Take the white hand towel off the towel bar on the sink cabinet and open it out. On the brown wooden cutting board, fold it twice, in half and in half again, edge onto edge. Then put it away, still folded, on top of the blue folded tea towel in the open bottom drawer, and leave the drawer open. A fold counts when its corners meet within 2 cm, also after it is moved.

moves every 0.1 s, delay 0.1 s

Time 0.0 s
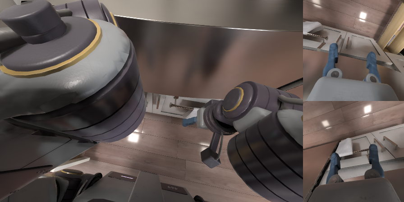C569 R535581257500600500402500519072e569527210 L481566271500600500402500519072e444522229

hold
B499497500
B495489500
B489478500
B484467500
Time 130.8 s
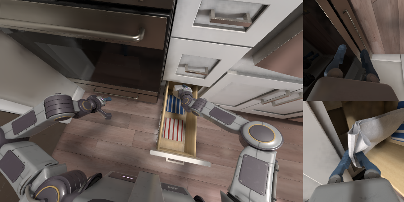C569 R552649330512550586493587450003e581584248 L434633298510587549419536454035e381585247

hold
hold
R500501501504502499500
R500501501508504498500
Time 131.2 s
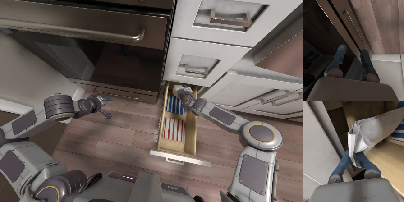C569 R552649330512550586493587450003e581584248 L434633298510587549419536454035e381585247

R500502501512505497500
R500502501514505496500 L500500500
R500502501514506496500
R500502501514506497500
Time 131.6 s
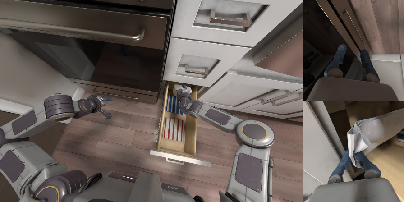C569 R552649330518540590493592461003e579586249 L434633298510587549419536454035e381585248

R500502502514506497500
R500502502514506497500
R500502502515506496500
R500502501515506496500
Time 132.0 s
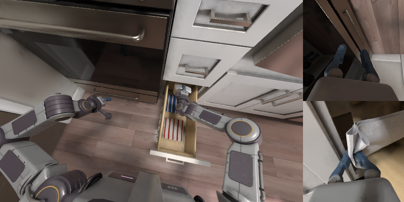C569 R552650331525526593494597475003e575589251 L434633298510587549419536454035e381585248

R500502502514506496500
R501503502514506496500
R502504508516505496500
R503505514518504495500
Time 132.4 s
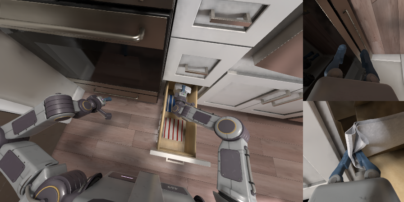C569 R552651332532510594497599490003e568593253 L434633298510587549419536454035e381585248

R504506521519503494500
R503505526519503493500
R503504528514502495500
R503504527
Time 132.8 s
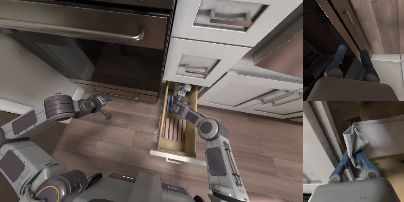C569 R554653338535489593504599510003e558603254 L434633298510587549419536454035e381585248

R504505525503500498500
R505504519501500499500e464544477
R504502512500500500500e471534480
R501501504e483518488
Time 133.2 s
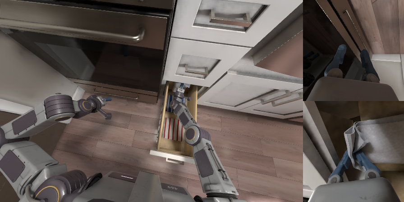C569 R555654346535484592506599515003e547617249 L434633298510587549419536454035e381585248

R500502498e502497502
R499502492e517479513
R498502484e524468518
R497502476
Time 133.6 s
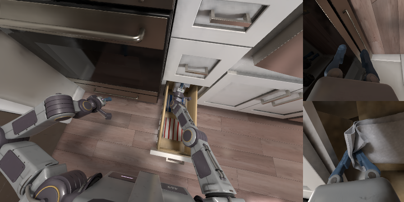C569 R555655345535484592506599515003e545620248 L434634298510587549419536454035e381585248

R495506466496501501500
R494510459493501503500
R493514458488501505500
R493516460484500506500
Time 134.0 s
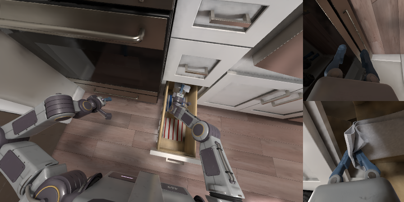C569 R553657335536489593504599510003e553609253 L434634298510587549419536454035e381585247

R493520464482500507500
R493523466481500507500
R494524470482500507500
R494523474484500506500
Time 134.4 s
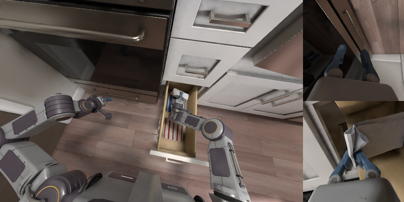C569 R551663324536508593497600492003e561602254 L434634298510587549419536454035e381585247

R495521477485500506500
R496521479486500505500
R496522478487500505500
R496524477487499505500
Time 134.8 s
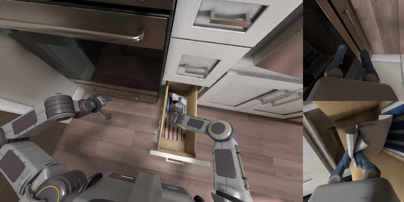C569 R549670317535525590491597477003e567602252 L434634298510587549419536454035e381585247

R495525476487500505500
R496524477487500505500
R497518483490500504500
hold
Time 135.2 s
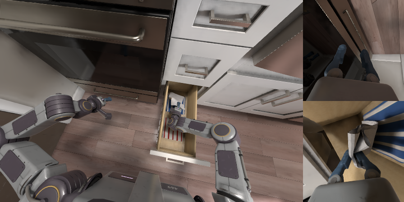C569 R548677309534539586486592464003e570605250 L434634298510587549419536454035e381585248

hold
R499502499
hold
hold
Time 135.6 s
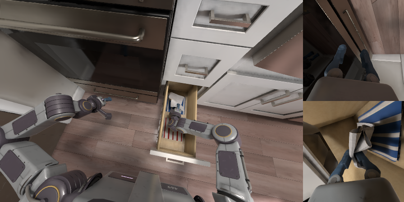C569 R548679308533542585485591461003e571606249 L434634298510587549419536454035e381585247

hold
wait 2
R497513488494499502500
R494525476488498504500
R491534467483497506500e513516488
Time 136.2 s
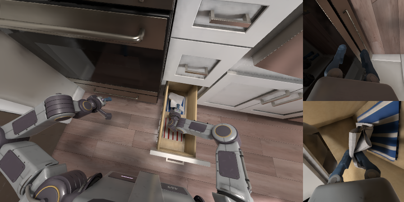C569 R547681307532544584484590458003e572606249 L434634298510587549419536454035e381585247

R491535466481497507500
R491533470482497507500
R493529475485498506500
R493525480487498505500
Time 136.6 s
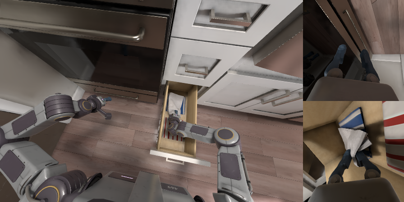C569 R544691297526561575480579442003e575611246 L434633298510587549419536454035e381585248

R494521485489498504500
R496515489
R498508494495499501500
hold
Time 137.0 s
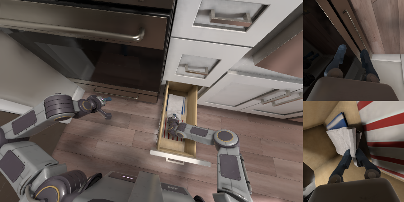C569 R543697292522570568478572434003e576614244 L434633298510587549419536454035e381585248

hold
hold
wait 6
R501502501
R501504503
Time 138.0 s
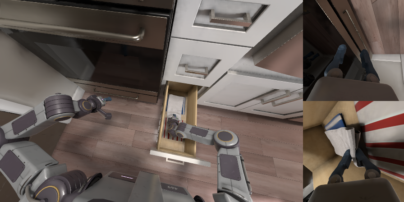C569 R543697292522571567478571433003e576614243 L434633298510587549419536454035e381585248

R502505504
R501504505
R502502506
R502501507
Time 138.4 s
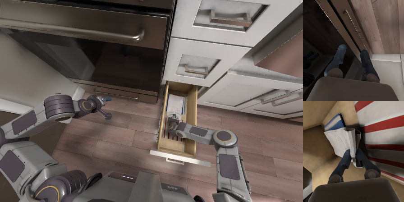C569 R543698293522571567478571433003e575615243 L434633298510587549419536454035e381585248

R503500508
R503500509
R503500510
R503500510
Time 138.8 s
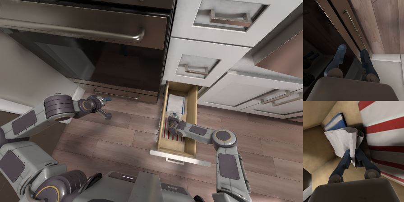C569 R544699295522571567478571433003e574614244 L434633298510587549419536454035e381585248

R502500508
hold
hold
hold
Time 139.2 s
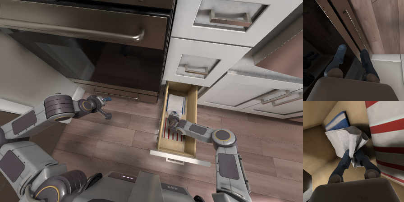C569 R545699298522571567478571433003e574614244 L434633298510587549419536454035e381585248

hold
R499500497
R498499493
R498498490
R497498488e506502495
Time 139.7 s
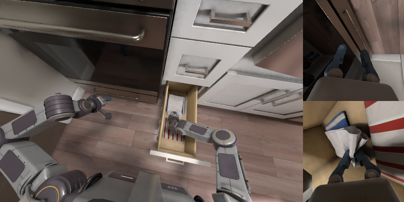C569 R544699297522571567478571433003e574614244 L434633298510587549419536454035e381585248

R497498488e506502495
R497498488
hold
hold
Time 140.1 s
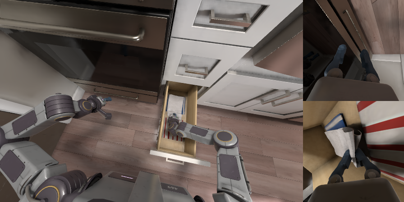C569 R543698293522571567478571433003e575615243 L434633298510587549419536454035e381585248

hold
hold
R500500499500500500510
R500500499500500500506
hold
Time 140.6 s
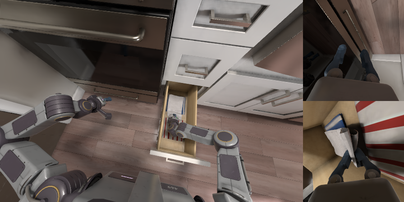C569 R543698292522571567478571433003e576615243 L434633298510587549419536454035e381585248

hold
hold
hold
R500500500500500500507
R500499500
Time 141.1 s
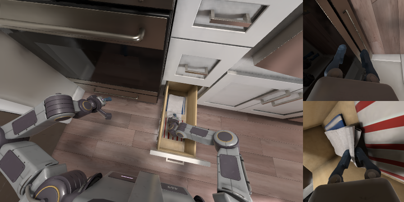C569 R543698292522571567478571433008e576615243 L434633298510587549419536454035e381585248

hold
R499499500e492491509
Re482483518
Re471476525
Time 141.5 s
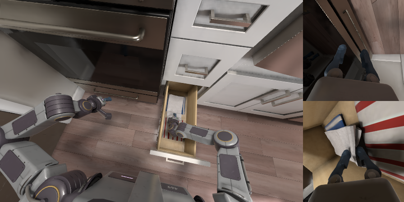C569 R543698292522571567478571433015e576614243 L434633298510587549419536454035e381585248

Re464474526
Re459475524
Re453475522
Re448477518
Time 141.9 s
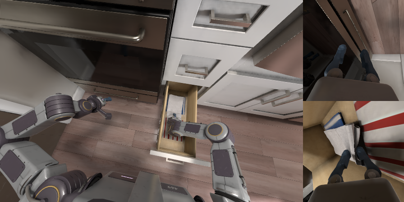C569 R542698292521571568478571433015e566607251 L434633298510587549419536454035e381585248

R502499501500501500507e443479514
R502497501e453482509
R501496501
R500495494
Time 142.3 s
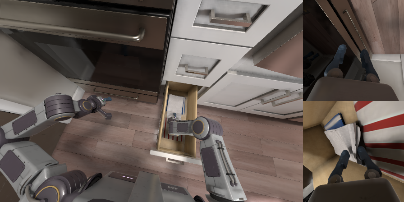C569 R543697292521571567478571433022e550600256 L434633298510587549419536454035e381585248

R499495485500501499500
R498493476500502499500
R496490469
R495483469499502500500
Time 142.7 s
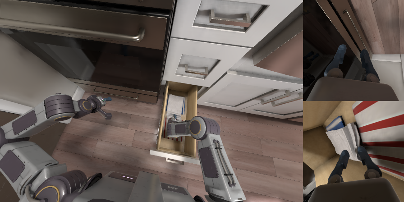C569 R542696287523571567477571433022e547599256 L434633298510587549419536454035e381585248

R496474474499502500500
R499462481499503500500
R501452487499503500500e506469504
R502444493501503500500e499461502
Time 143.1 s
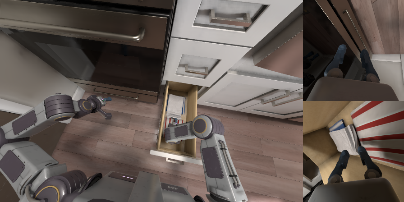C569 R542687279524571566476570433022e549596257 L434633298510587549419536454035e381585248

R503438497504502499500e484452502
R503433501507501498500e473443498
R505428503508500497500e466435492
R506422505509501496500e472428486
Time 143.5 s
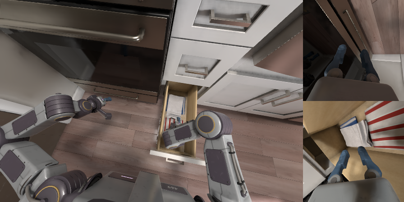C569 R542669278525569568475572436022e547582258 L434633298510587549419536454035e381585248

R508416507509501496500e477420475
R509411510509501496500e495416465
R510407512509501496500e515415456
R508423510507500496500e523434460
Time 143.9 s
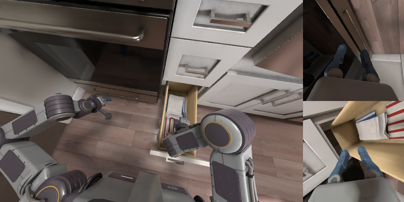C569 R544643280528562574477579443022e540559252 L434633298510587549419536454035e381585248

R505450507e518459472
hold
hold
hold
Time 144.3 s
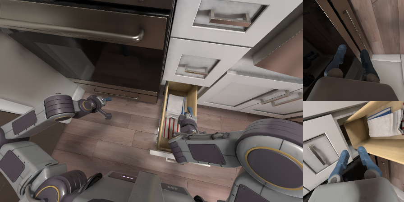C569 R546628282530557576480582446022e546543242 L434633298510587549419536454035e381585248

hold
hold
hold
hold
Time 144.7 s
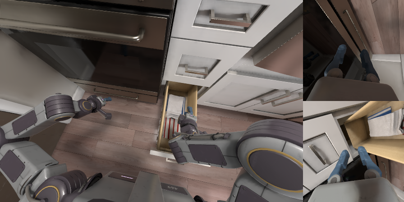C569 R546627282530557576480582446022e546542242 L434633298510587549419536454035e381585248

hold
hold
hold
hold
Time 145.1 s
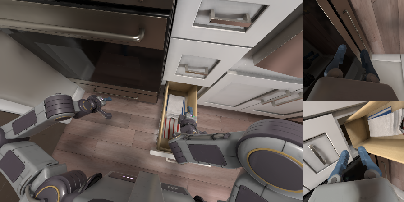C569 R546627282530557576480582447022e546542242 L434633298510587549419536454035e381585248

hold
hold
hold
hold
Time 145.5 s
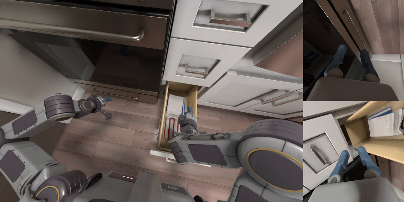C569 R546627282530557576480582447022e546542242 L434633298510587549419536454035e381585248

done
